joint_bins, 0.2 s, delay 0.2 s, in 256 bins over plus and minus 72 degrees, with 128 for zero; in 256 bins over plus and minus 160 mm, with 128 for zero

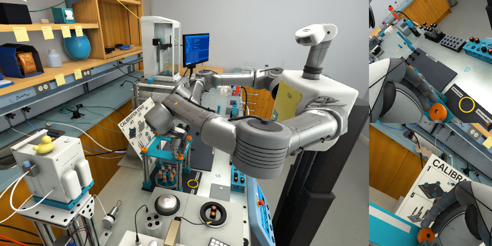R joints 80 32 -76 101 48 -95 103, 698 -20 237, 1 -1 -100, 94 -34 1, 18, tips 16 33 134, 27 66 135, 7 68 135, -11 47 60. L joints 82 63 -75 103 129 -68 -67, 577 167 243, 0 -1 -100, 43 90 -1, 25, tips 15 -30 133, 23 -75 136, 6 -68 135, -11 -47 60. Torso joints 862. Base. Camera 528 829 731, 4 -89 -46, -100 -6 3

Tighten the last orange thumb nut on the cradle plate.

128 128 128 128 128 128 128 6 128 128 128 128 128 128 128 128 128 128 128 128 128 128 128 128 128 128 128 101 127 128 129 128 129 128 128 129 128 128 129 131 128 128 128 128
